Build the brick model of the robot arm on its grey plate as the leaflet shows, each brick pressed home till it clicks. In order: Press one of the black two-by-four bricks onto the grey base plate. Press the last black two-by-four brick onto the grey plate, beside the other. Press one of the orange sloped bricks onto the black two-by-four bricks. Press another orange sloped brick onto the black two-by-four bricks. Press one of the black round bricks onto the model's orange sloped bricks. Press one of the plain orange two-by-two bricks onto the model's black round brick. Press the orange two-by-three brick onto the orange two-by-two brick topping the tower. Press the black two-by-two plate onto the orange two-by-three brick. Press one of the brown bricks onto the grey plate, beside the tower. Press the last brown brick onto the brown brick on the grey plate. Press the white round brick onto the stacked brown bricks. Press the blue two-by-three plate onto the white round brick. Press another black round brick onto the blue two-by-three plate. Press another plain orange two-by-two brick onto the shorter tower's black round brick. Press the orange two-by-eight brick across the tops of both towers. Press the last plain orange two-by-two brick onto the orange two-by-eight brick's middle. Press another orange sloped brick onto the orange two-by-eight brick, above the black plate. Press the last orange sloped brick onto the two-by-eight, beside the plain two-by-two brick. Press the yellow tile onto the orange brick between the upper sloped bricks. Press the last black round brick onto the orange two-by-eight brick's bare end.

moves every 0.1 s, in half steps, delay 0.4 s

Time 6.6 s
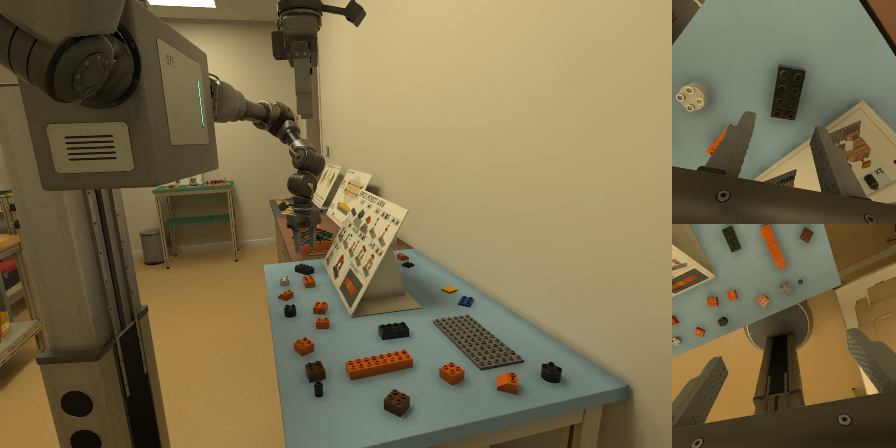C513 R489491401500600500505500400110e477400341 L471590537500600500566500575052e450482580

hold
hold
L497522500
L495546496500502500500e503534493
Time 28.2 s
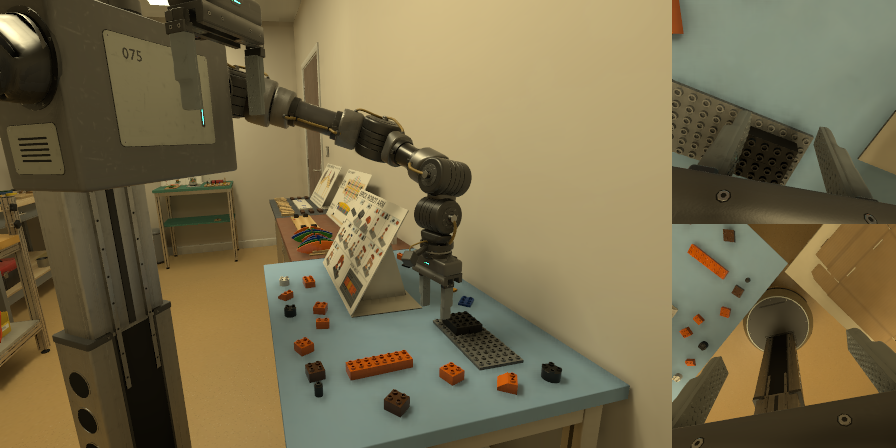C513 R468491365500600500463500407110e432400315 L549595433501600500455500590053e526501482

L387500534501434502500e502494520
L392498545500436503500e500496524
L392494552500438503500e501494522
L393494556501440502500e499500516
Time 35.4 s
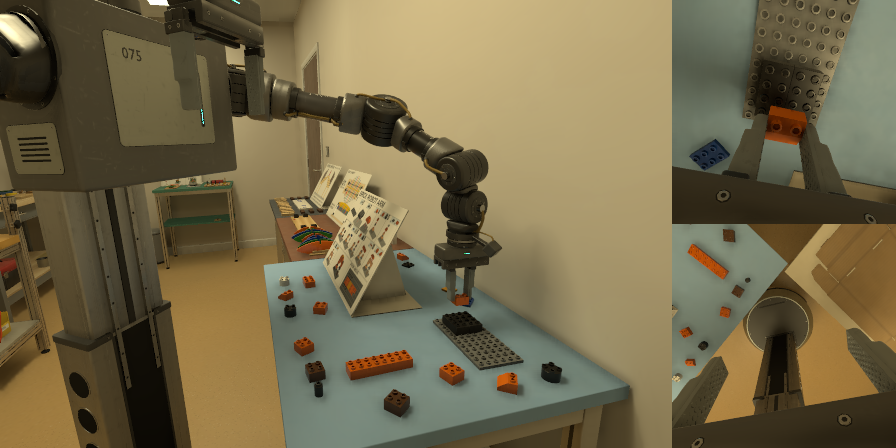C513 R468491365500600500463500407110e432400315 L568593442499600500402500478031e529491476

L500508500
L500510500
L500510500
L500514500
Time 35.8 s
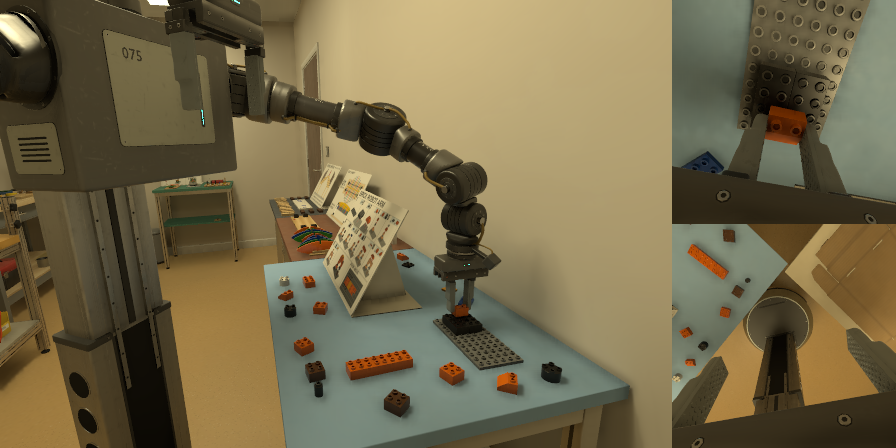C513 R468491364500600500463500407110e432400315 L568599442500600500402500478031e528495473

L500518500
L500518500
hold
L500510500
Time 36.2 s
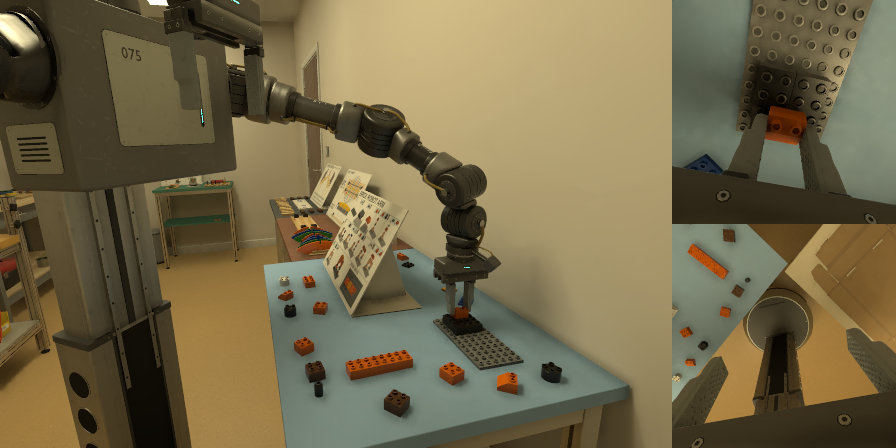C513 R468491365500600500463500407110e433400315 L568600442500600500402500478031e527496472

L500506500
L500504500
L500502500
hold
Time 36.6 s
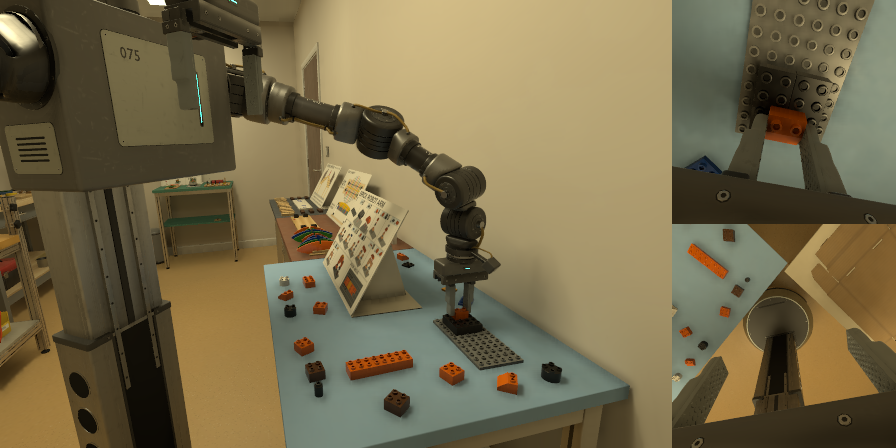C513 R468491365500600500463500407110e433400315 L568601442500600500402500478031e527497472

hold
L500502500500500500513
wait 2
L500500500
L500496500
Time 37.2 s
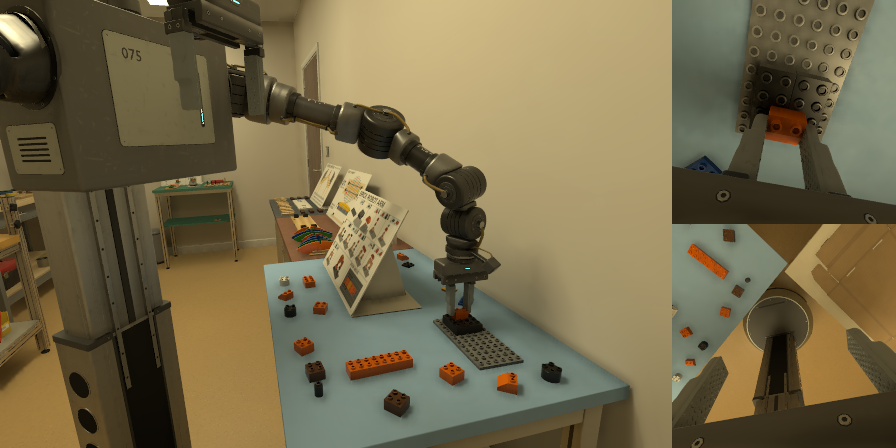C513 R468491365500600500463500407110e432400315 L568601442500600500402500478031e527497472

L498480501
L496464498500502500500
L487452485500508500500
L468452466497516500508
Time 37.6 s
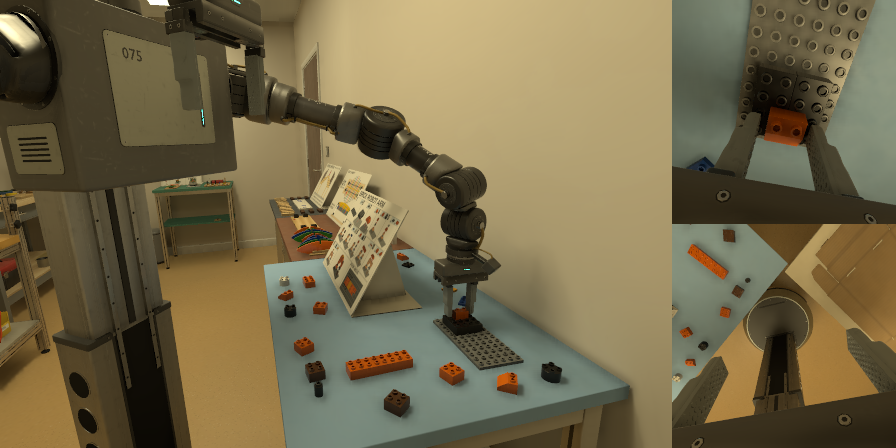C513 R468491365500600500463500407110e432400315 L568602442500600500402500478044e527497472

L442460446496528501500e509462516
L416470434493542500500e508466511
L398478435491552501500e505472511
L389478451491556501500
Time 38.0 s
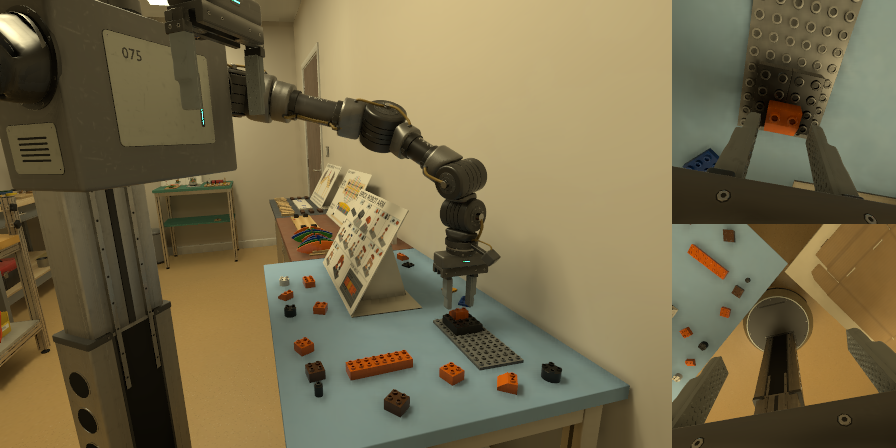C513 R468491365500600500463500407110e432400315 L567596441500600500402500480044e528493475

L383482473491560504500
L381484494491564504500
L381488516489566505500
L382490530490570507500e501486543
